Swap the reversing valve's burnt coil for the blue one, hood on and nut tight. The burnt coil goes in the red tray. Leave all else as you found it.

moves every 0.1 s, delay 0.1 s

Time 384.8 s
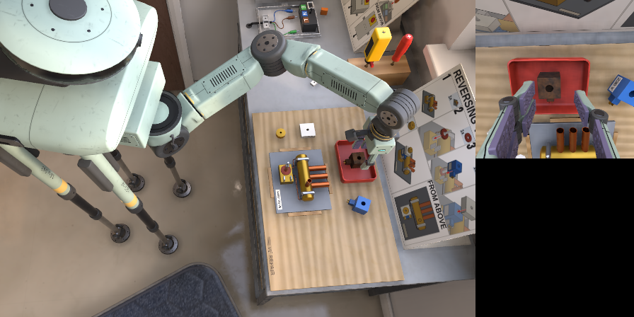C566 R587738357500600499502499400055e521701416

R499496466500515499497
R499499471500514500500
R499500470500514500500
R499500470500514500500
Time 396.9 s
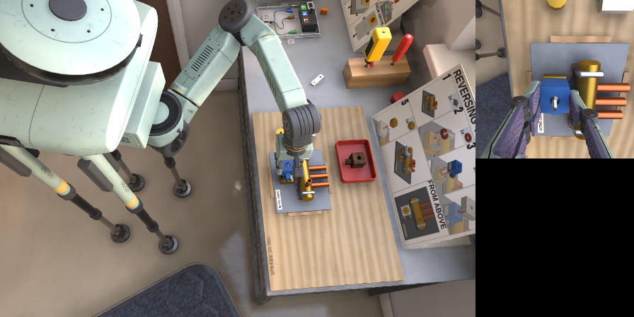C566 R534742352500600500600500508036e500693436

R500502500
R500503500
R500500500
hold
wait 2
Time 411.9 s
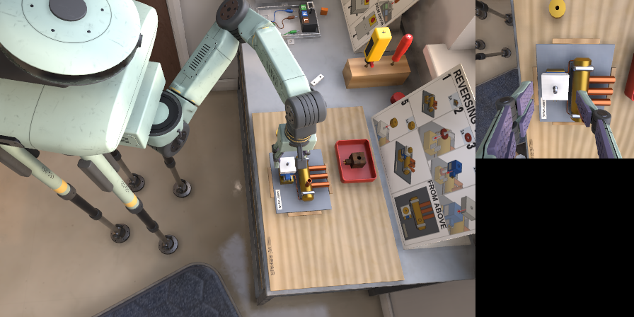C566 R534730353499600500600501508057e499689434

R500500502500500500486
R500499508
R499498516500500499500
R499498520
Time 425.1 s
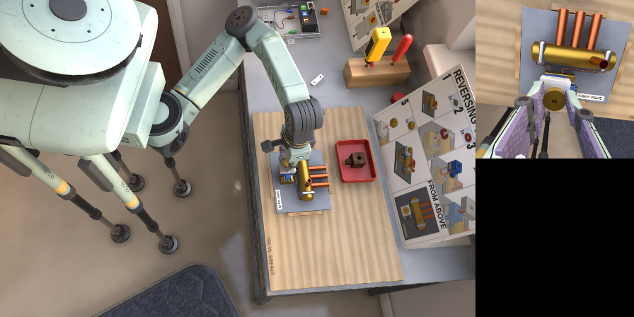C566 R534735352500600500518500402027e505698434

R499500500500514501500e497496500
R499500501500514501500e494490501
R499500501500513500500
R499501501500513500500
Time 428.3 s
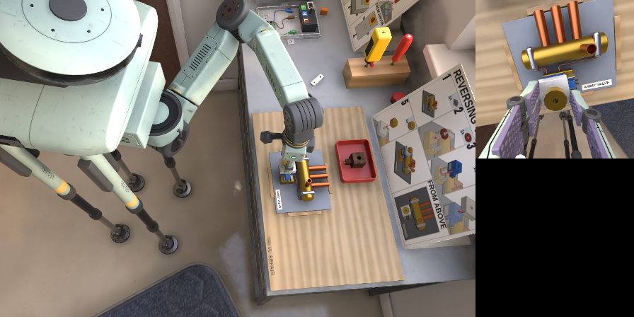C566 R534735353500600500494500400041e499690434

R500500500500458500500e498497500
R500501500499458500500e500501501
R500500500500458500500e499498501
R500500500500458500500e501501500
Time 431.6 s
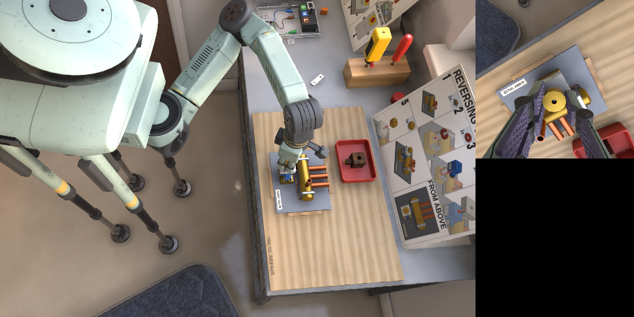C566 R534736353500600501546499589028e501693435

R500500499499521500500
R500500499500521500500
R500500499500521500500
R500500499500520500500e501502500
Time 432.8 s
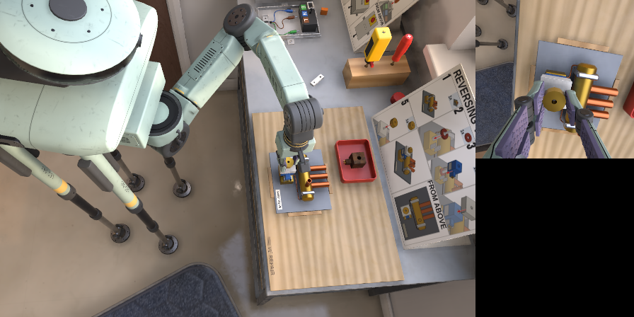C566 R534736353500600500598500521028e504697435

R499499499500520500500e496493500
R499499499500520500500
R499499500500521501500
R499499500500521501500e504507499
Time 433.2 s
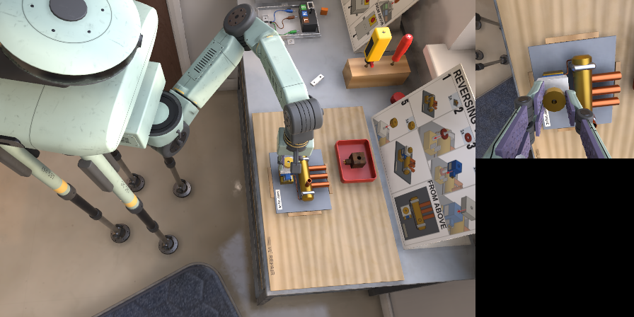C566 R534736353501600500600499492028e504697435

R499499500500521500500e497496500
R499499500500520500500e496493500
R499499500500520500500
R499499500500521501500e504505500
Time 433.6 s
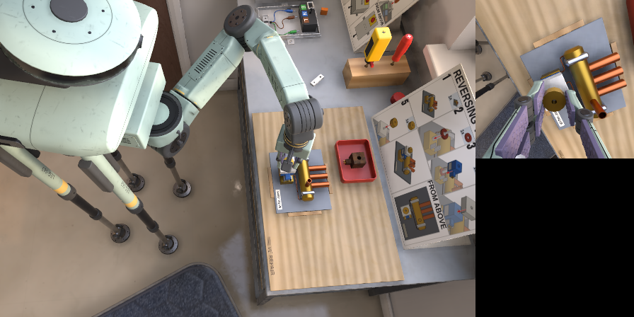C566 R534736353501600500593500463028e504698435

R499499500500521501500e499497500
R499499500500521500500e496494501
R499499500500521500500
R499500500500521500500
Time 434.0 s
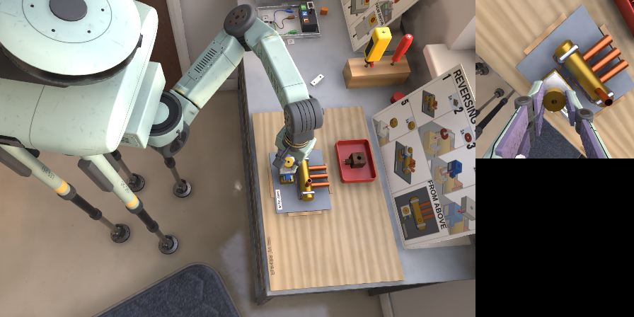C566 R534736352501600500578500438028e504697435

R498500500500520500500e498497500
R499500500500520500500e495492500
R499500500500521501500
R499500500500521501500
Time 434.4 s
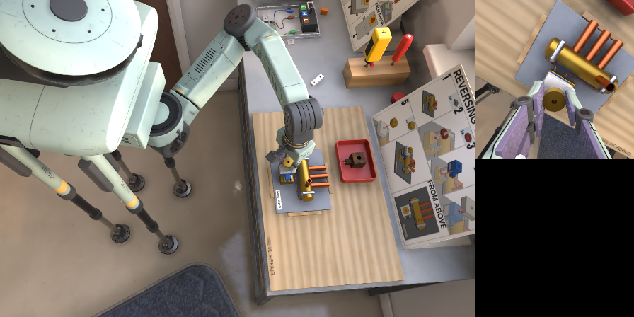C566 R534736352501600500557500418028e503697435

R499499500500520500500e503504499
R499499500500520500500e497494500
R499499500500520500500
R499499500500521500500e502502499
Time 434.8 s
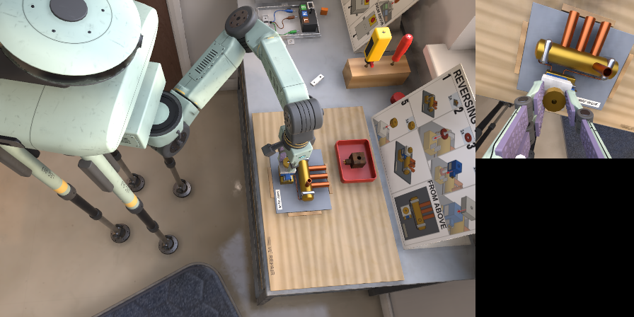C566 R534736352501600500531500405028e504698435

R499499500501521501500e502502499
R499499500500520501500e497493500
R499499500500520500500
R499499500500520500500
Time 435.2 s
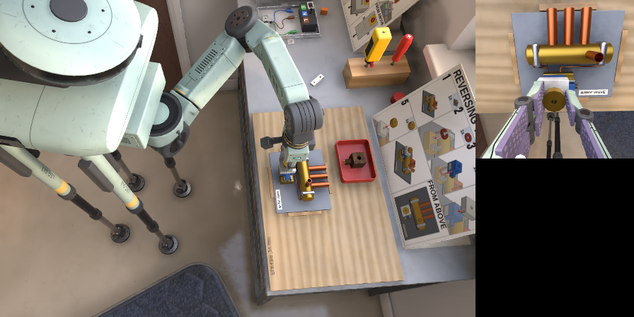C566 R534736352500600500502500400028e504698434

R499499501500521500500e504508499
R499499501500520501500e499499500
R499499501501520500500e495492500
R499499501501521500500
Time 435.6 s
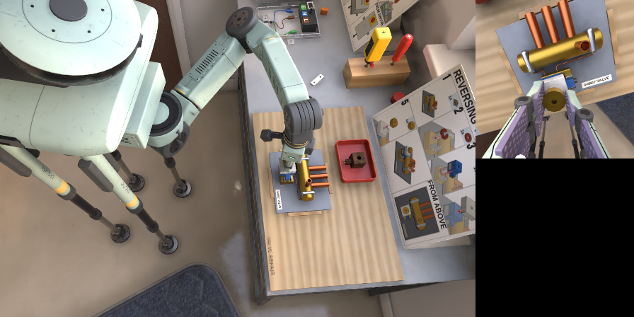C566 R534736352500600500473500404028e505699435

R500499501500520500500
R500499501500520501500e504506499
R500499501501520500500e498494500
R500499501501519500500e496491500
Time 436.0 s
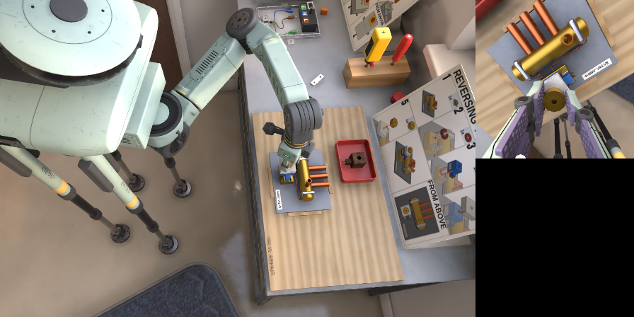C566 R534736352500600500446500416028e505700434

R500499501500512500500
hold
hold
R500499501500500500515
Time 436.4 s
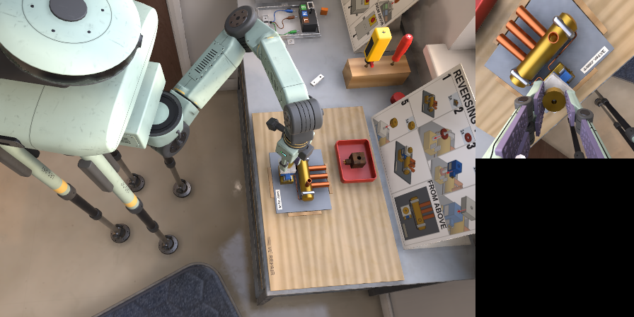C566 R534736352500600500432500427028e504698435

R500499501500500500513
hold
hold
hold
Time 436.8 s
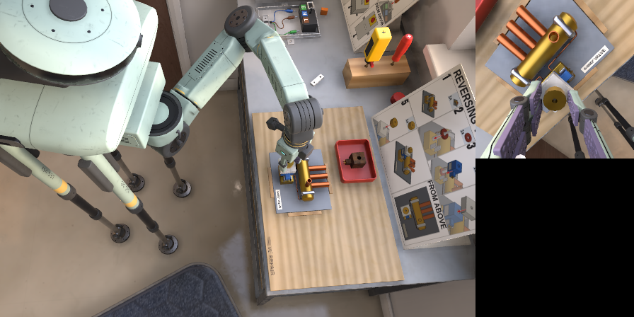C566 R534735353500600500432500427039e504698435

hold
R500500500501497500500
R500500500500483500500
R500500500500468500500e489481500
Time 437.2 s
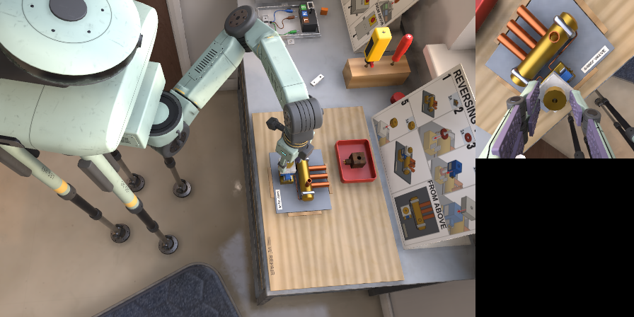C566 R534735353500600500432500427041e504698435

R500500500500459500500
R500500500500457500500
R500500500499457500500e495493500
R500500500499458500500e498498500
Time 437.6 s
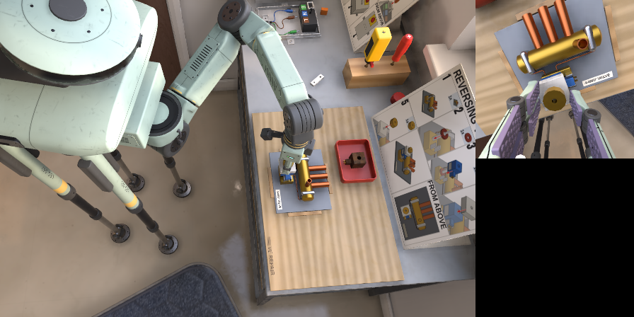C566 R534736352500600501479501402041e499690434

R500500500500459500500e501502500
R500500500500458500500e498498499
R500500500500457500500e500501500
R500500501500458500500e499498500
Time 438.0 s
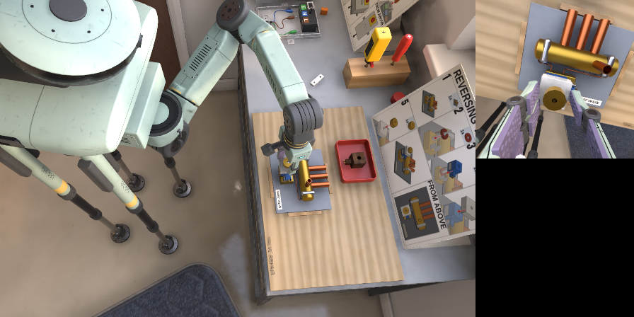C566 R534736352500600500539500408041e499689434

R500500500500458500500e501501501
R500500501500457500500e502504501
R500500500500458500500e501503501
R500500500500458500500e500501501
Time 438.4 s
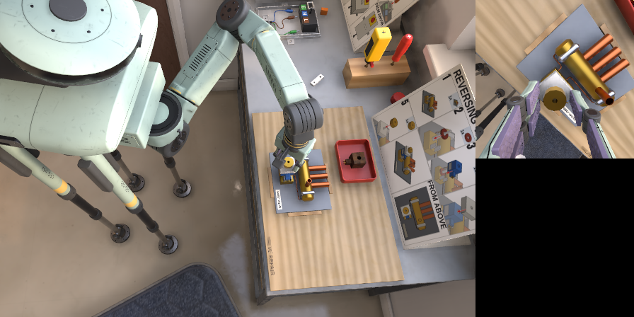C566 R534736352500600500585500447041e499690434

R500500500500458500500e499498500
R500500500500458500500e500501501
R500500500500458500500e499499500
R500501500500459500500e500501501
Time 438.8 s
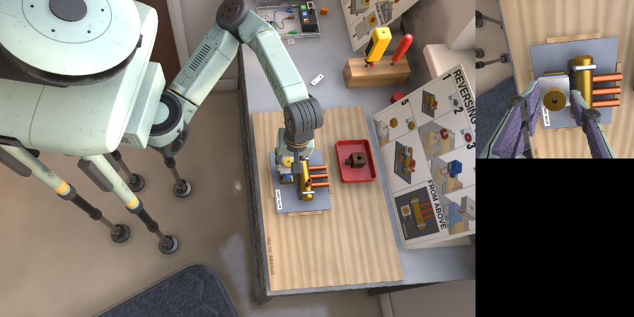C566 R534736353500600500600500506041e499690434

R500500500500458500500e498498500
R500500500500458500500e500500500
R500500500500457499500e499498500
R500500500500458499500e500500501
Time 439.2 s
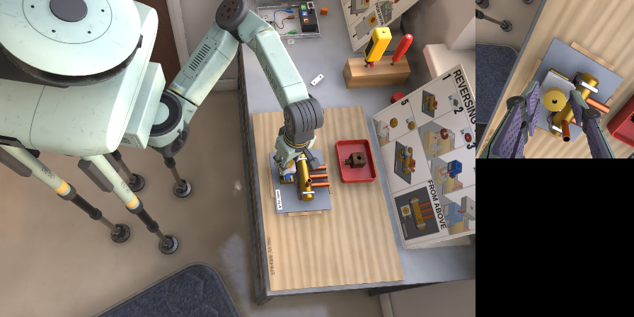C566 R534736353500600500579500562041e499689434

R500500500500458500500e499500500
R500500500500460500500e504507500
R500500500500474500500
hold
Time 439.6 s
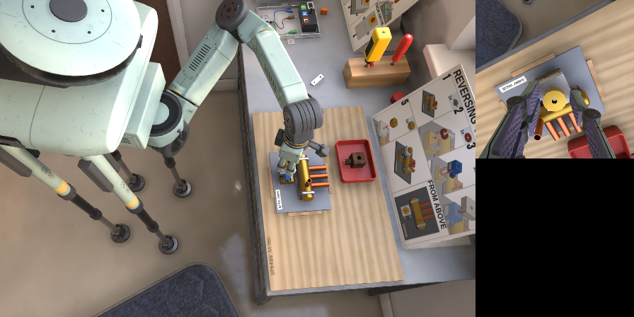C566 R534736353500600500530500595041e499690434

Re502502500
hold
hold
R500500500500500500481
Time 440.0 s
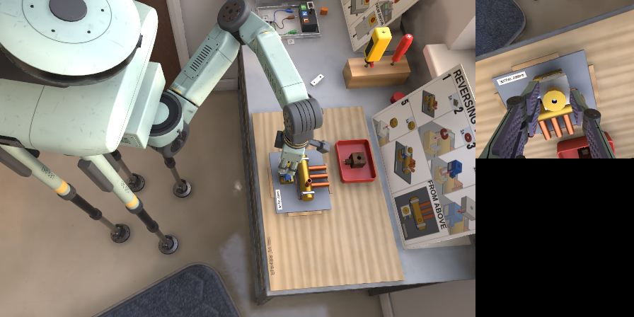C566 R534736353500600500522500598041e500691435

hold
hold
hold
hold
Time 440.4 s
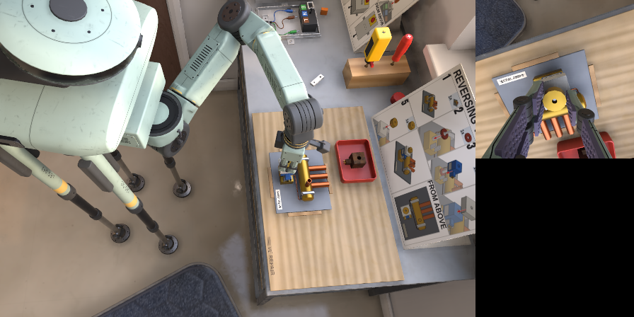C566 R534736352500600500522500598029e500691435

hold
R500500500500502500493
R500500500500508500500
R499500500500516500500
